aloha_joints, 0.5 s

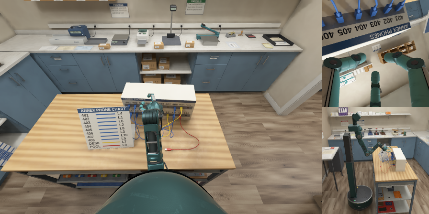R joints -7 14 121 -14 -92 -45, 608 75 284, 88 36 -31, -2 68 73, 42, tips 0 -29 152, 25 14 152, -25 14 152. Torso joints 837. Base. Head 0 50. Camera 107 0 828, 64 0 -77, 0 -100 0
[-0.120, 0.240, 2.113, -0.243, -1.600, -0.791, 0.28, 0.000, -0.029, 0.152, 0.025, 0.014, 0.152, -0.025, 0.014, 0.152, 0.837, 0.000, 0.000, 0.000, 0.000, 0.872]

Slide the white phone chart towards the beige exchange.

[-0.119, 0.241, 2.115, -0.242, -1.605, -0.794, 0.28, 0.000, -0.030, 0.152, 0.025, 0.014, 0.152, -0.025, 0.014, 0.153, 0.837, 0.000, 0.000, 0.000, 0.001, 0.872]
